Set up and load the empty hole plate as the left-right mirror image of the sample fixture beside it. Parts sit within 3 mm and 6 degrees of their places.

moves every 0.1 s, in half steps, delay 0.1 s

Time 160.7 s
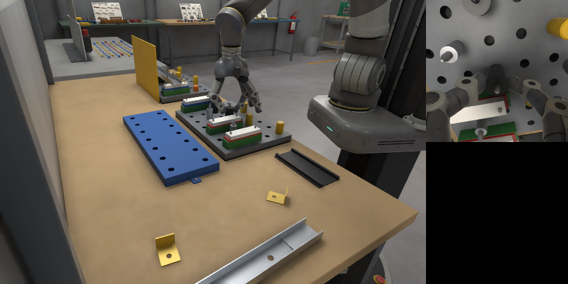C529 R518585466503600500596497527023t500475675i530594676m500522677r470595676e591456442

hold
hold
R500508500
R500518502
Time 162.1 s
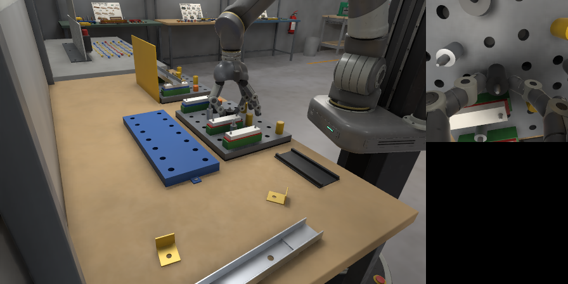C529 R518588466503600500596497527028t500473675i530594676m500525677r470595676e588457440

Rt500493500i500513493m500506500r500514493
Rt500494501i500517491m500506501r500517491
Ri500522488r500517490
Ri500514491r500516489
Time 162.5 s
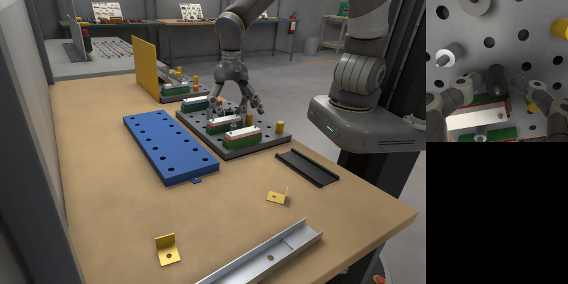C529 R518588466503600500596497527040t500467675i530607669m500531678r470608669e588457440

R500496500t500498500i500512491r500513490
R500478500i500505496m500501500r500509493
R500460494t500499500i500509492
R501456471i500505496r500504496
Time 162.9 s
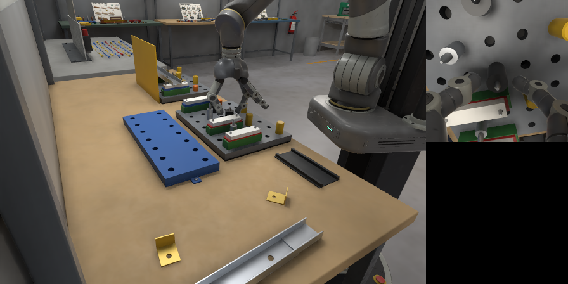C529 R518585466503600500596497527043t500465676i530621660m500532678r470622660e590456442

R501460449r500503497
R500468434
R500476436i500501499r500504497
R500488459
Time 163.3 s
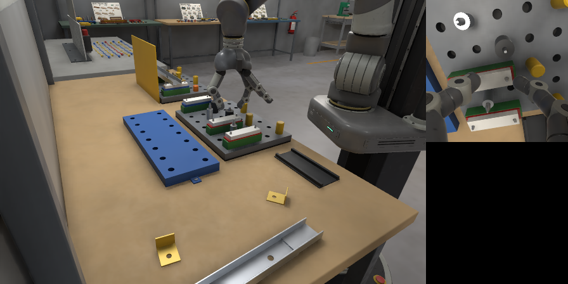C529 R518576454503600500596498527044t500465676i530623659m500532678r470622659e598454446

Rr500502498
R500500500
hold
hold
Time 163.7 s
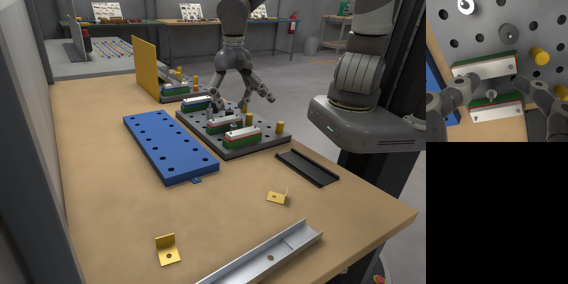C529 R518576451503600500596497527044t500465676i530623658m500532678r470625657e599454447

Rt500491503i500497502m500509502r500495504
Rt500474506i500490508m500527505r500484512
Rt500455503i500478515m500540503r500475517
Rt500451498i500475514m500547498r500472517
Rt500467495i500482508m500533495
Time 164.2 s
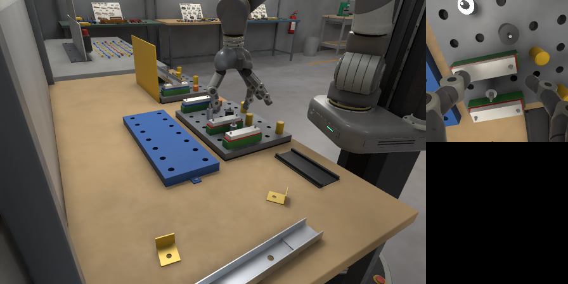C529 R518576451503600500596497527091t500443681i530609669m500557683r470611667e599454447

Ri500493502r500489505
Rt500491496m500506498
Ri500501499
R499498496t500501499i500496500m500496500r500495500
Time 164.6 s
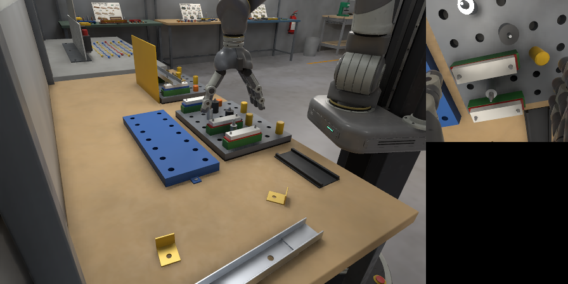C529 R518576451503600500596497527152t500411677i530590679m500590678r470591678e599454447

R501488478500490500500t500511500i500488500m500488500r500488500
R503482453500478500500t500512500m500489500r500488500
R506492425502466500500t500510499i500491499m500490499r500489499
R508506403502458500500t500508499i500490499m500490499r500489499
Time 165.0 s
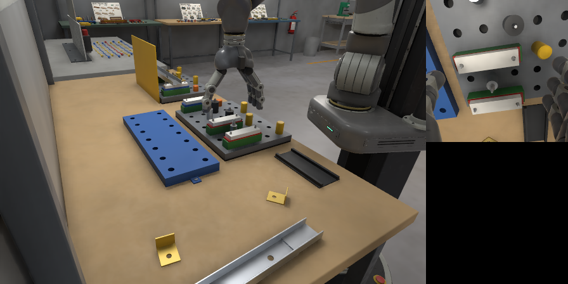C529 R518574447503600500595497532142t500416677i530582679m500581679r470581679e601453448

R508514393500454498500t500506500i500490500m500489500r500489500
R508516393500454498500t500506500i500489500m500488500r500488500e489508452
R506516394498454500500t500507500i500488500m500488500r500487500e492510449
R506516392498454500500t500508500i500489500m500488500r500488500e490510450
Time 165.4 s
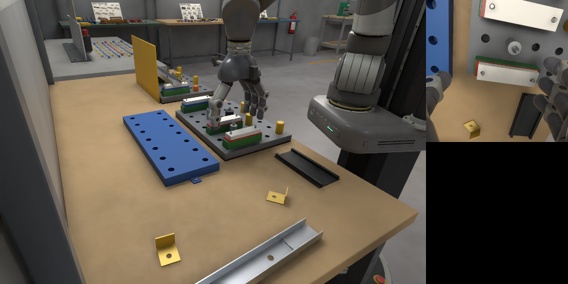C529 R520576423503600503577496564118t500426676i530568678m500567678r470566678e600454440

R506516392498454500500t500508500i500489500m500488500r500488500e490512450
R508516395498454500500t500509499i500488500m500488500r500488500
R510516393498454501500t500510500i500488500m500488500r500488500
R508516393498454501500t500511500i500488500m500489500r500490500
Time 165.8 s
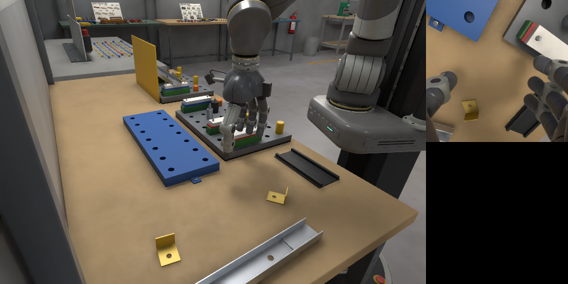C529 R522579399503600504548496587094t500434676i530554678m500552678r470551678e597457428

R506516394498454500500t500511500i500495500m500495500r500495500
R504514394500454500500t500511500i500495500m500496500r500497500
R502514393500454502500t500510500i500496500
R505512392498454501500t500506500i500499500m500499500r500499500
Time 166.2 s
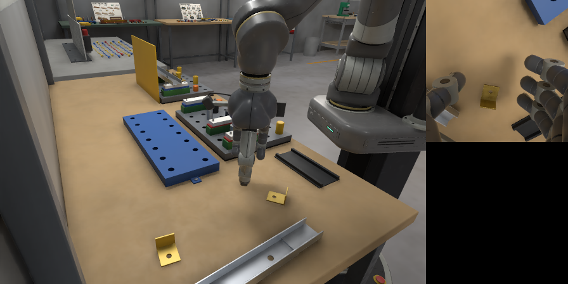C529 R523583374501600505514495599073t500446676i530544678m500543678r470542678e594463416

R506514394498454500500t500505499i500496499m500496499r500496499
R505516396498454500500t500503500i500499500m500499500r500499500
R508518395498454500500t500505500
R508516395498454501500t500507499i500496500m500497500r500497500
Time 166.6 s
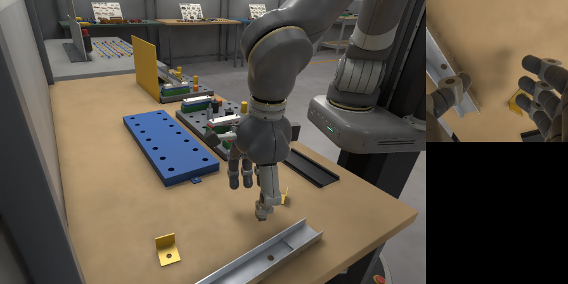C529 R524586350500600505478495597063t500453676i530540678m500540678r470539677e590470404

R507516399498456501500t500503500i500499500m500501500r500501500
R506514409498460501500i500501500m500501500r500501500
R503508447498476500500i500502500
R500502485
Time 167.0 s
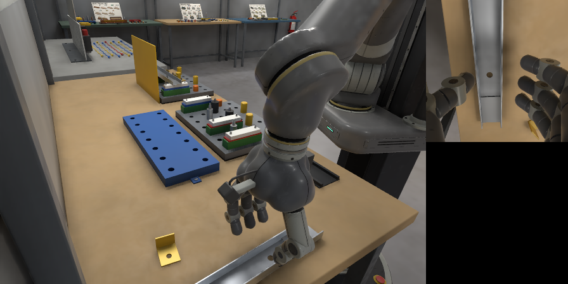C529 R526590328498600504446495584059t500457676i530539678m500540678r470540678e587480393

hold
hold
hold
hold
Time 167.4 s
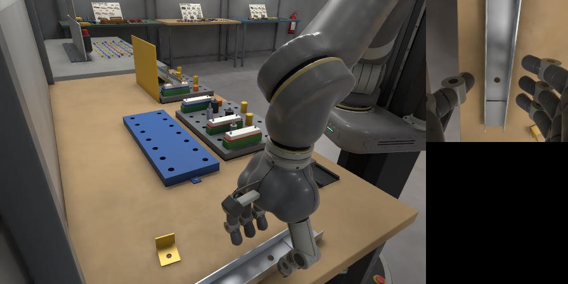C529 R526590326498600504444496582060t500457676i530540678m500540678r470540678e586481392

hold
R498498500
hold
hold
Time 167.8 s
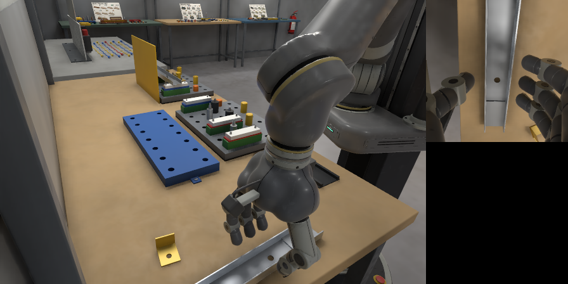C529 R526590326498600504444496583060t500457676i530540678m500540678r470540678e586481392

hold
R497520503
R496540507
R495544505
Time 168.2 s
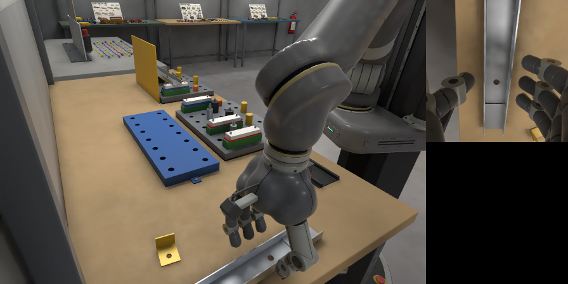C529 R526593326498600504444496583060t500457676i530540678m500540678r470540678e586481391

R497534503
R498518501
R500504502
hold
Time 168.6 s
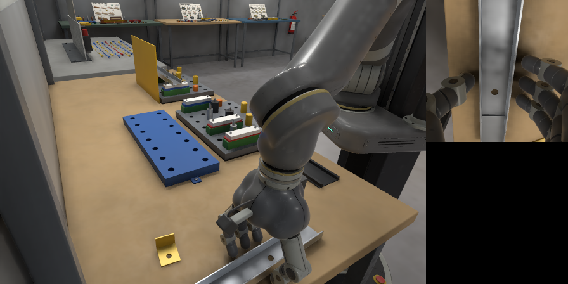C529 R525599327498600504444496583060t500457676i530540678m500540678r470540678e584484390

hold
Rt500504500i500496500m500496500r500496500
R502500500t500512500i500488500m500488500r500488500
Ri500488500
Rt500504500i500499500m500499500r500499500
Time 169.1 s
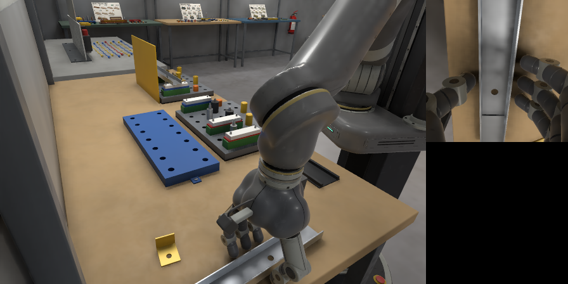C529 R525599327498600503444496583053t500460676i530536678m500536678r470536678e584483390

Rt500506498i500498499m500498499r500498499
Rt500514496i500493498m500494498r500494498
Rt500523492i500487497m500488497r500488497
R500494502t500522493m500489498
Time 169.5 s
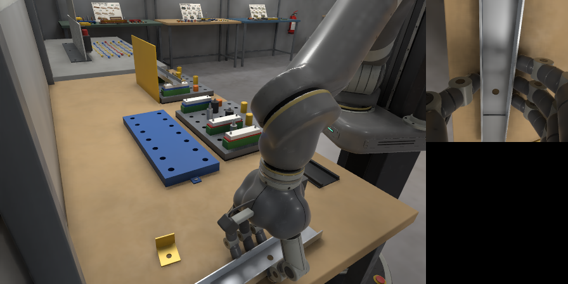C529 R525599327498600504444496583039t500468675i530530678m500530677r470530677e584484390

R499466504t500522493i500488497m500488498r500488498
R498434508
R496416532500492502500i500487497m500488497
R491420560500484502500r500488497
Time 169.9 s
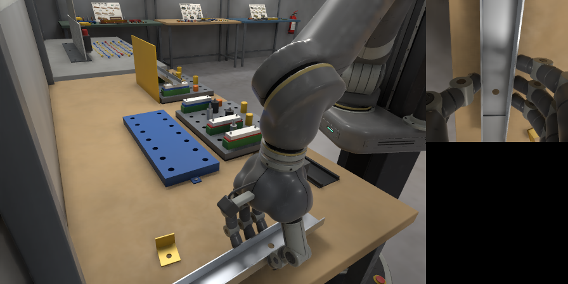C529 R525592328498600504444496583038t500469675i530530678m500530678r470530678e585481392

R488438581500476500500
R487458594500470498500
R485474599500468500500
R485482601500468500500
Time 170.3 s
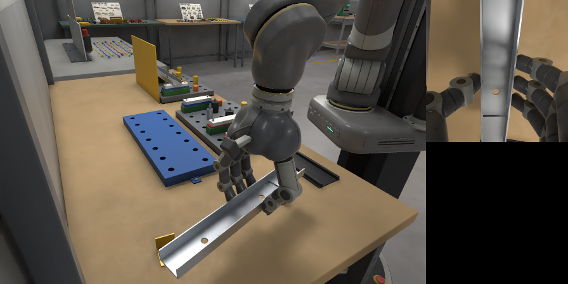C529 R522578347497600503428496569038t500468675i530530678m500530678r470530678e588469406

R487488602500468500500
R485492601502468500500
R483492601502468500500
R483490601500468500500
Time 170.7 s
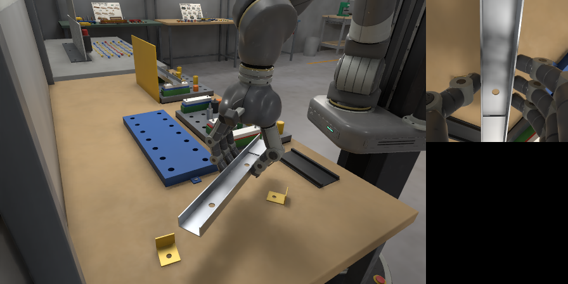C529 R519577370496600502413496549038t500468675i530530678m500530678r470530678e590462421

R483490601500470500500
R482490603500470500500t500520494r500489497
R482490603502468499500
R483492601502468500500
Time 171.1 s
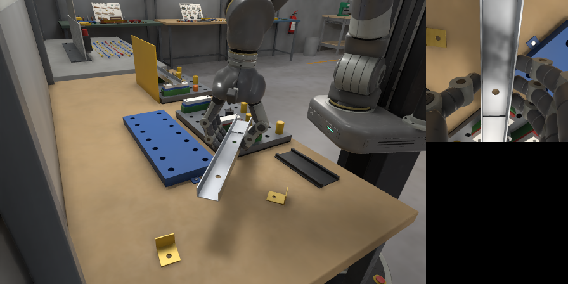C529 R515575393496600501403496526038t500468675i530530678m500530678r470530678e592457433

R483494601500468500500
R487494602500470500500
R487494600500470500500
R488494598500468500500
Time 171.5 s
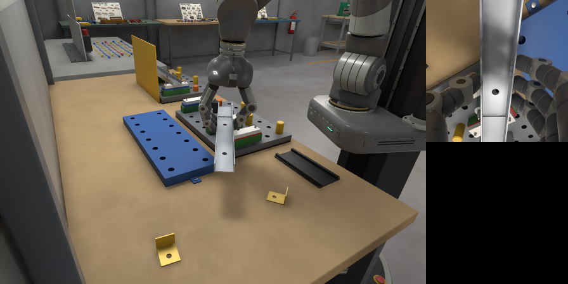C529 R511574416496600500400496501038t500468675i530530678m500530678r470530678e595455442

R485492599502468500500
R485492601502468500500
R485492601500468500500i500489497m500490497
R487492602500468500500
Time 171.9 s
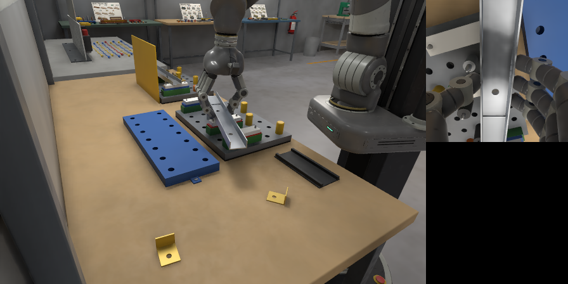C529 R508573438496600499403495476038t500468675i530530678m500530678r470530678e596454448

R486492597500468498500
R485494593500470498500
R485508575500478500500
R491518553502486500500
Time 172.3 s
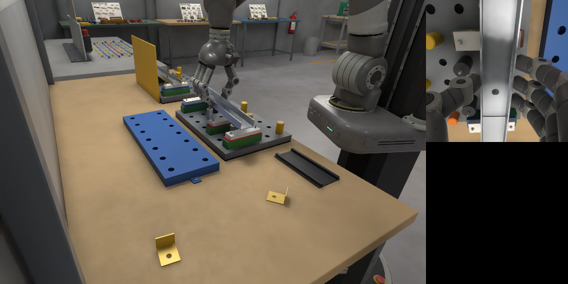C529 R505572460497600498411496454038t500468675i530530678m500530678r470530678e593455451

R496514526502492500500
hold
hold
hold
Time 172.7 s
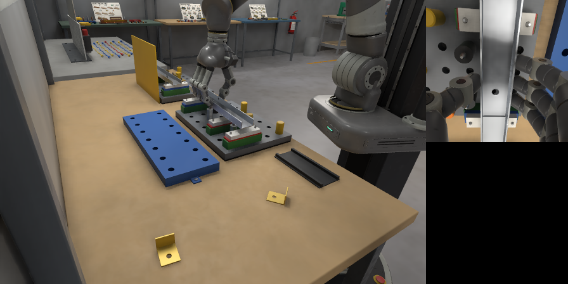C529 R504575465496600498414496449038t500468675i530530678m500530678r470530678e590455451

hold
hold
R502498499
hold
R500498498498500500500
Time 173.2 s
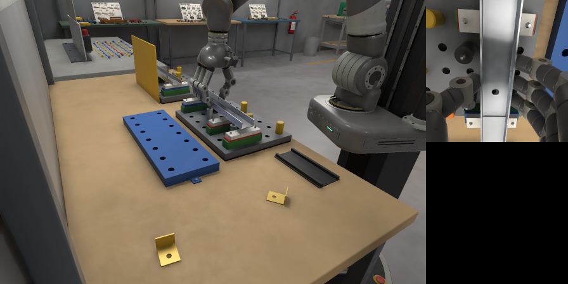C529 R504575464496600498414496450038t500468675i530530678m500530678r470530678e590455451

R500496500
hold
hold
R501500502496500499500
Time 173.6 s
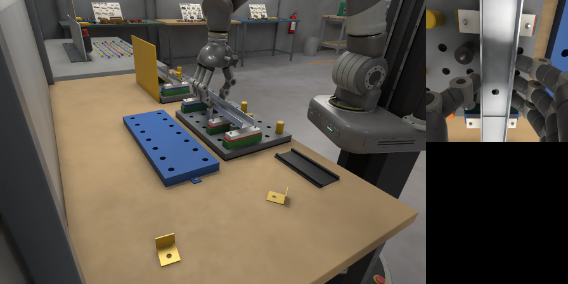C529 R504575464496600498414496450038t500468675i530530678m500530678r470530678e590455451

R500506506493500496500
R500514506493500496500e481504493
R501518502
R502510500500500500500
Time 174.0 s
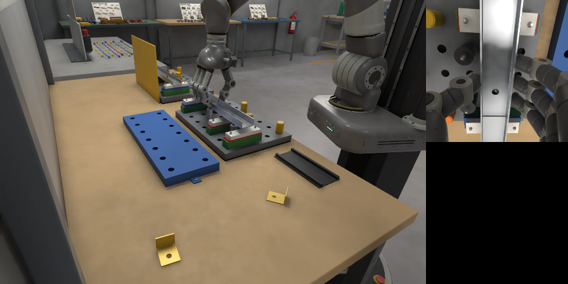C529 R504578465498600494414495450038t500468675i530530678m500530678r470530678e587456451

hold
hold
hold
R502508500
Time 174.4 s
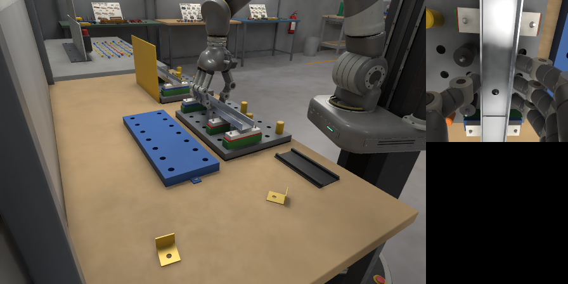C529 R504579465498600494414495450038t500468675i530530678m500530678r470530678e586456450

R502518500
R502514500
hold
Rt500520494i500488496m500489497r500490498
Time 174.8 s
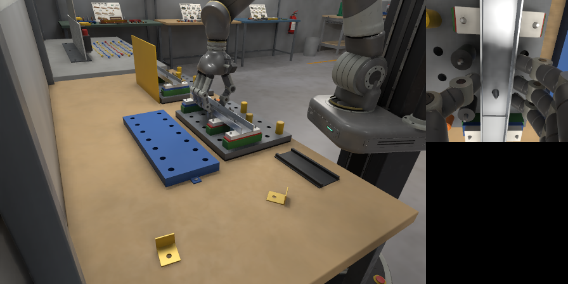C529 R504582465498600494414495450038t500468675i530530678m500530678r470529677e585457450

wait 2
R500500500t500515496i500491498m500492498r500493499
Rt500505498i500497499m500497499r500497499
Rt500499500i500501500m500501500r500501500
Rt500498500i500502500m500502500r500502500
Rt500497500i500503500m500503500r500503500
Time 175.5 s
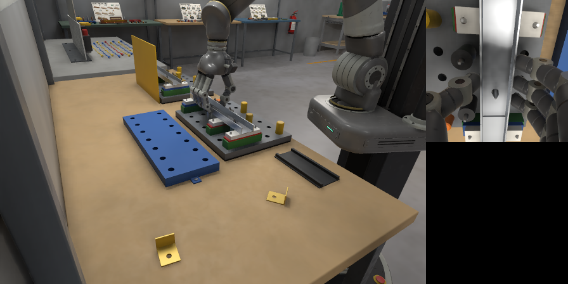C529 R504582465498600494414495450042t500466675i530531678m500531678r470531678e585457450

Rt500496500i500504500m500504500r500504500
Rt500494500i500506500m500505500r500505500
Rt500496500
Rm500503500r500503500
hold
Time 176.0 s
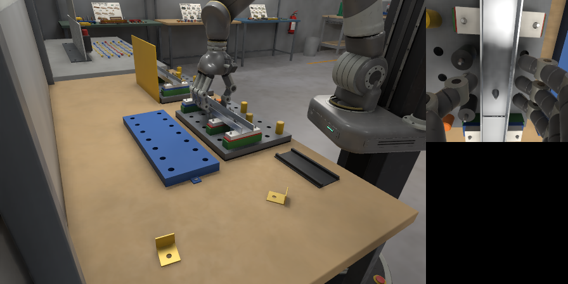C529 R504582465498600494414495450052t500461675i530537678m500536678r470536678e585457450

R500496500
R500478500
R503460495
R512456476
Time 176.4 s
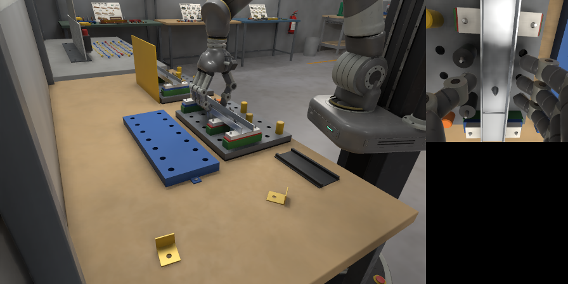C529 R504578465498600494414495450054t500460675i530538678m500537678r470537678e586456450

R519466455
R526490438
R526510436
R516512461
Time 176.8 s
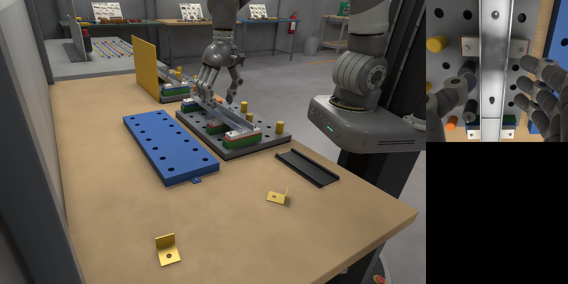C529 R509574455498600494414495450054t500460675i530538678m500537678r470537678e594454451

R505504487
hold
hold
Rr500501501
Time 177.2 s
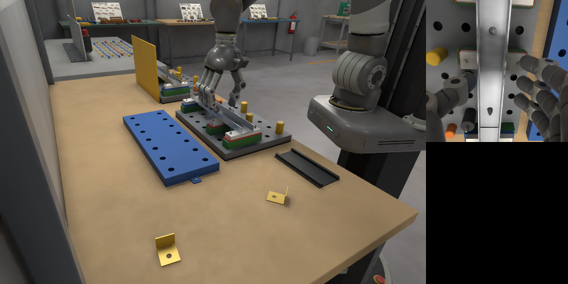C529 R511575451498600494414495450054t500460675i530538678m500537678r470537678e596454451

Rt500492503i500512502m500508502r500514503
Rt500475506i500537502m500525505r500535503
Rt500458503i500564492m500539502r500565491
Rt500456498i500572477m500538499r500564483
Rt500471496i500547479m500529495r500549478
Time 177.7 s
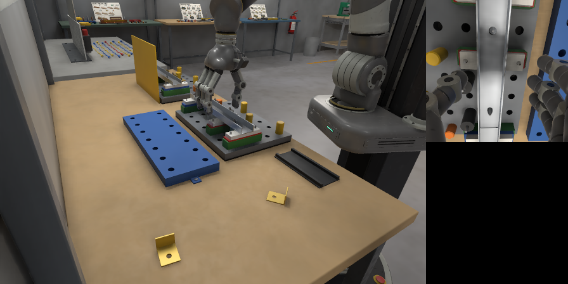C529 R510575451498600494414495450099t500439681i530574681m500561683r470574681e596454451

Rm500516496
Rt500491497i500508493r500511491
Rt500495498r500505496
R501498496t500501499m500496500r500504496
